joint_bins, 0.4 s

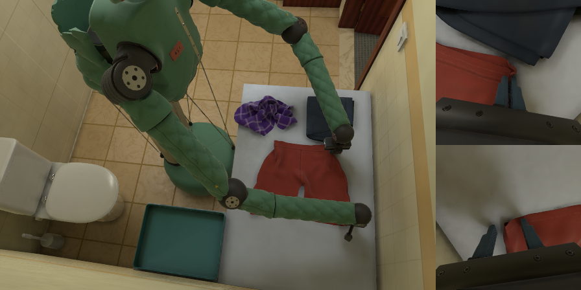R joints 45 20 -43 48 42 -79 -84, 938 -307 14, -1 0 -100, -99 -16 1, 46. L joints 51 18 -78 69 55 -76 -19, 812 13 15, -1 0 -100, 94 33 0, 4. Torso joints 947. Base. Camera 645 -664 1547, -23 33 -92, 94 33 -11

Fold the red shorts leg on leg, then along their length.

128 128 128 128 127 128 129 79 128 128 128 128 128 128 128 0 128 128 128 128
